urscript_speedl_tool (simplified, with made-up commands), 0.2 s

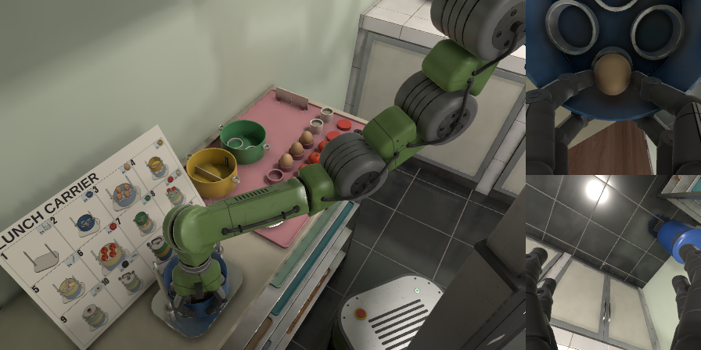R 755 658 1098, 0 100 0, -100 0 6, 126, tips 18 -74 147, 18 74 147, -18 74 147, -18 -74 147. L -132 803 393, -4 100 -5, 97 5 23, 31, tips 18 22 147, 18 -25 147, -18 -16 145, -18 16 145. Base. Camera 859, 0 72 69, 100 0 0

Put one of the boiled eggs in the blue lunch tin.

right: speedl(in_tool([0.000, 0.000, 0.000, 0.00, 0.00, 0.00]), a=5)
right: rq_move(0)
right: set_thumb([0.000, 0.000, 0.000])
right: set_index([0.000, 0.000, 0.000])
right: set_middle([0.000, 0.000, 0.000])
right: set_ring([0.000, 0.000, 0.000])
left: speedl(in_tool([0.000, 0.000, 0.000, 0.00, 0.00, 0.00]), a=5)
left: rq_move(221)
left: set_thumb([0.000, 0.020, 0.005])
left: set_index([0.000, -0.028, 0.012])
left: set_middle([0.000, 0.007, 0.000])
left: set_ring([0.000, -0.009, -0.001])
set_base([0.000, 0.000, 0.00])
